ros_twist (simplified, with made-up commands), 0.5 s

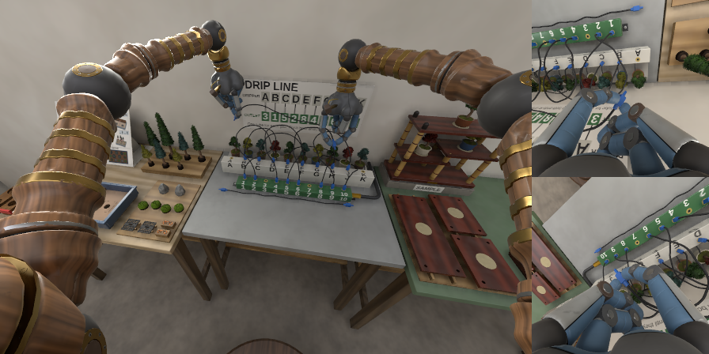R 812 -141 267, -16 -3 -99, 96 21 -17, 0, tips 0 33 125, 17 -1 178, 0 -27 67, -10 0 174. L 909 270 301, 9 -14 -99, -61 77 -16, 0, tips 0 -32 124, 15 0 176, 0 27 67, -13 -2 176. Base. Camera 122 13 699, 72 12 -69, 16 -99 0

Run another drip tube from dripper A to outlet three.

right_twist: {linear: {x: -0.018, y: 0.286, z: -0.068}, angular: {x: 0.03, y: -0.37, z: -0.29}}
right_gripper: {position: 0.000}
right_thumb: {thumb_x: 0.000, thumb_y: 0.000, thumb_z: 0.000}
right_index: {index_x: 0.000, index_y: 0.000, index_z: 0.000}
right_middle: {middle_x: 0.000, middle_y: 0.000, middle_z: 0.000}
right_ring: {ring_x: 0.000, ring_y: 0.000, ring_z: 0.000}
left_twist: {linear: {x: -0.024, y: 0.098, z: -0.072}, angular: {x: -0.39, y: -0.34, z: 0.18}}
left_gripper: {position: 0.000}
left_thumb: {thumb_x: 0.000, thumb_y: 0.000, thumb_z: 0.000}
left_index: {index_x: 0.000, index_y: 0.000, index_z: 0.000}
left_middle: {middle_x: 0.000, middle_y: 0.000, middle_z: 0.000}
left_ring: {ring_x: 0.000, ring_y: 0.000, ring_z: 0.000}
cmd_vel: {linear: {x: 0.000, y: 0.000}, angular: {z: 0.000}}
